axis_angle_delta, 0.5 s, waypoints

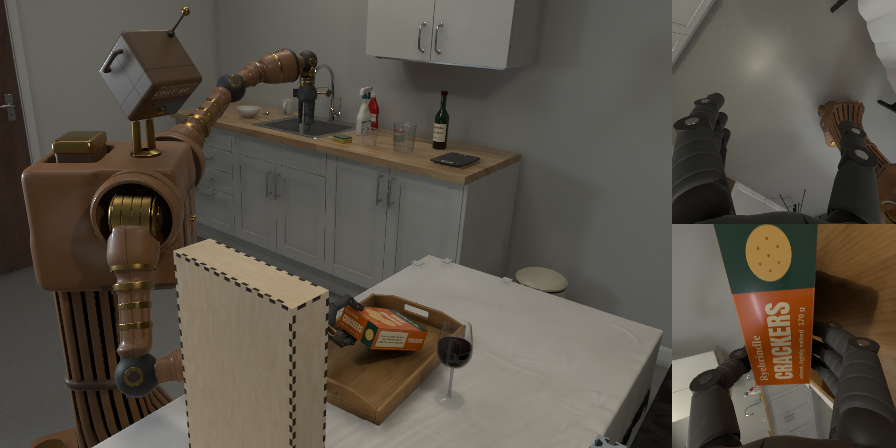R 592 -235 847, 80 47 -36, -31 -18 -93, 53, tips 0 -38 145, 23 32 147, 0 32 147, -23 32 146. L 507 687 1181, 0 0 -100, 0 -100 0, 126, tips 0 76 145, 23 -74 147, 0 -74 147, -23 -74 147. Camera 408 -1530 1618, 9 93 -36, 100 -9 3

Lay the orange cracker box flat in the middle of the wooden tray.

right position: 0.0 -0.1 -1.3; rotation: -0.01 -0.92 -0.40 0.3; gripper: 3.8; thumb: 0.0 1.3 -0.3; index: 0.0 -0.8 -0.1; middle: 0.0 -0.8 -0.1; ring: 0.0 -0.8 -0.1
left position: 0.0 0.0 0.0; rotation: -0.08 0.19 -0.98 0.1
